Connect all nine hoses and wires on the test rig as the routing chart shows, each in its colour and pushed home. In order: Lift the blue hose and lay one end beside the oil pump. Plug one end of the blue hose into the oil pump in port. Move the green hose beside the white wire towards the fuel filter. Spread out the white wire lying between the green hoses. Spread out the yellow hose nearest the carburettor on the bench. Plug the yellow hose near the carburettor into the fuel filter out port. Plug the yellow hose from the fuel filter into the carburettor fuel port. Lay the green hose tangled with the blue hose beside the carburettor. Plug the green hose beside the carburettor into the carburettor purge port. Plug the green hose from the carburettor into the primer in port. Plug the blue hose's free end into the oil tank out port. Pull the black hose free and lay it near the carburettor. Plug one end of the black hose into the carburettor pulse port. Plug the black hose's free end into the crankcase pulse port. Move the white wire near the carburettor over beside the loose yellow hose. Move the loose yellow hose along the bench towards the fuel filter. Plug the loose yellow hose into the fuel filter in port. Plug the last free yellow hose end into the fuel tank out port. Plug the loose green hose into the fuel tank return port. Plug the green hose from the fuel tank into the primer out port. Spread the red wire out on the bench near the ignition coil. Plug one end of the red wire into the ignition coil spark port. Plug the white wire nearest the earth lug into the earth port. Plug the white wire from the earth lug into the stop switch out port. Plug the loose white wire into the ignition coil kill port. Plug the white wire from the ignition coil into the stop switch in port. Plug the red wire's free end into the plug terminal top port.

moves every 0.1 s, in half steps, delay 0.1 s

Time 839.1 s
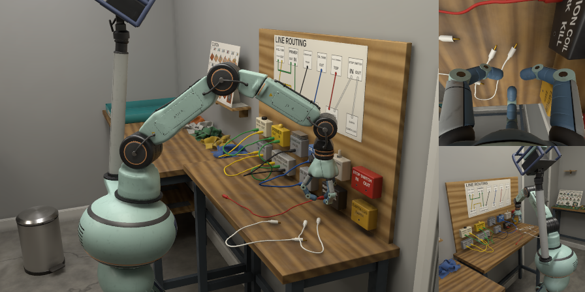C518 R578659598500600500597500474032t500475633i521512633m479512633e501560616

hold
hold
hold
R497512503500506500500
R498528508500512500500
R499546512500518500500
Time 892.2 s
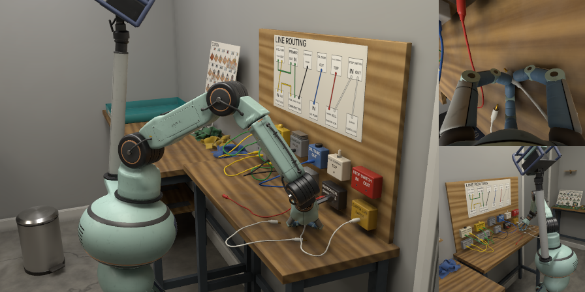C518 R566679599517575564481566427010t500490629i514504632m486504632e503571593

Rm498504501
Rt500496502i501504501m499504501
Rm499504501
Ri500504501m499505501
hold
hold
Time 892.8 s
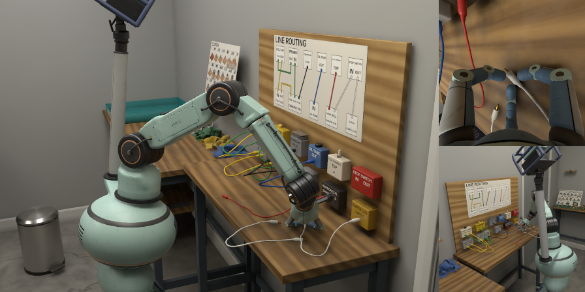C518 R566679599517575564481566427024t500480632i518509632m482509632e503571593

Ri501503501m499504501
Ri501503501
Rm499505501
Ri501504501m499505501
Rm499505502
R500506500t500501500i499500500m501501500
R500510498500500502500t500504499i495497498m505498498
R500512498t500507497i491495495m509495495
Rt500508495i488495493m511495493
R500508502t500507496i490496495m510496495
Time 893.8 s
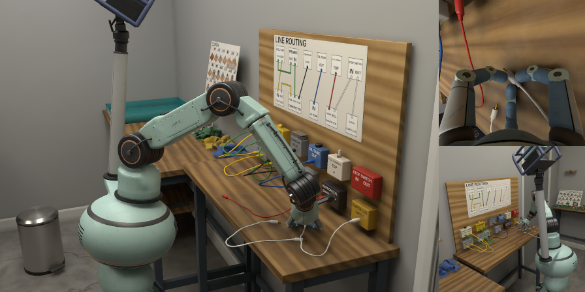C518 R566680599516576563481565426013t500485630i513505629m487506629e503572593

Rt500497503i504504505m496504505
Ri509507508m492506508
Ri510508508m490508508
Ri509508506m491507506
Ri508508505m492507505
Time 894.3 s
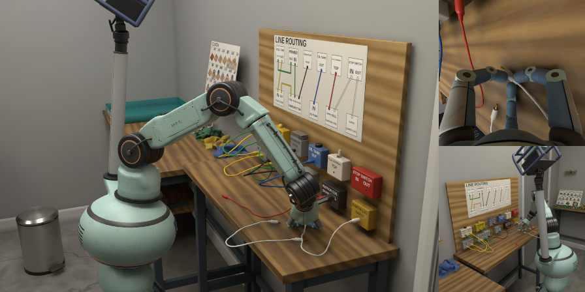C518 R566679599516576563481565426014t500484632i513506632m487506631e503572593

hold
Rt500506500i497500501m503500501
Ri495499500m505499500
hold
Rt500501499i496500498m504500498
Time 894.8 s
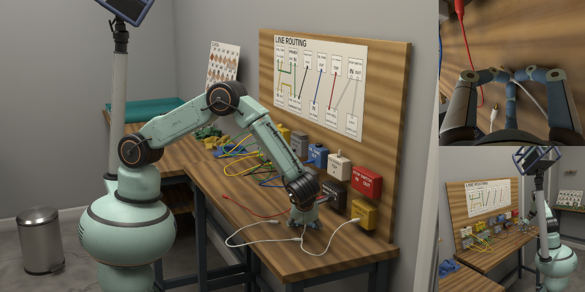C518 R566679599516576563481565426010t500488633i513505633m487505633e503571593

Rt500504498i493499496m507498496
Rt500503498i494499497m505499497
Ri496500498
hold
R500506502506498499500
R500504502513498497500
